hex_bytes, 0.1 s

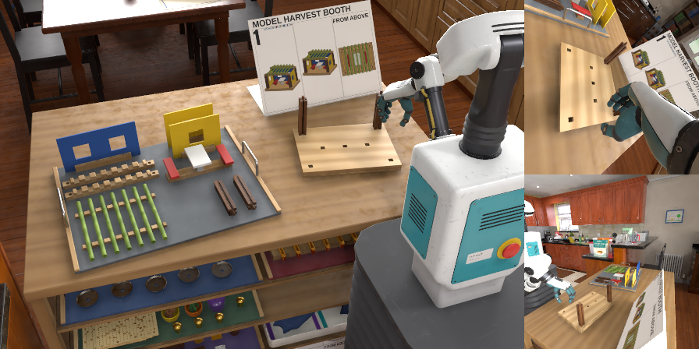R 350 951 1377, 5 99 9, -87 0 50, 36, tips 15 21 124, 21 72 126, 4 72 125, -12 73 122, -28 75 109. Base. Camera 1076, -1 64 77, 100 2 0

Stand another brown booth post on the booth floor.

8008008008008008009FF80080080080080080080080080080080080080080080080080082E
